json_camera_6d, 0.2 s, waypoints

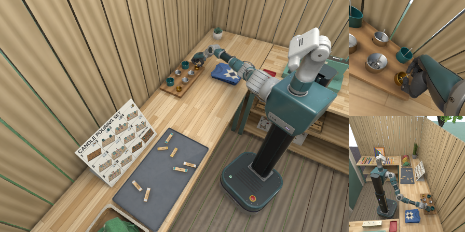R 178 -401 1722, -3 56 83, -84 -47 29, 6, tips 18 32 106, 18 62 108, 6 43 74, -10 41 65, -22 39 59. Base. Camera 1187, -6 -61 -79
{"arm": {"position": [0.178, -0.401, 1.722], "rotation": [-0.547, 0.682, -0.487, -0.837, -0.467, 0.286], "gripper": 0.006, "thumb": [0.018, 0.032, 0.106], "index": [0.018, 0.062, 0.108], "middle": [0.006, 0.043, 0.074], "ring": [-0.010, 0.041, 0.065], "little": [-0.022, 0.039, 0.059]}, "base": [0.000, 0.000, 0.000]}

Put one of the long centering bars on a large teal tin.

{"arm": {"position": [0.178, -0.406, 1.716], "rotation": [-0.547, 0.682, -0.487, -0.837, -0.467, 0.286], "gripper": 0.005, "thumb": [0.018, 0.032, 0.106], "index": [0.018, 0.061, 0.108], "middle": [0.006, 0.043, 0.074], "ring": [-0.010, 0.041, 0.065], "little": [-0.021, 0.039, 0.059]}, "base": [0.000, 0.000, 0.000]}
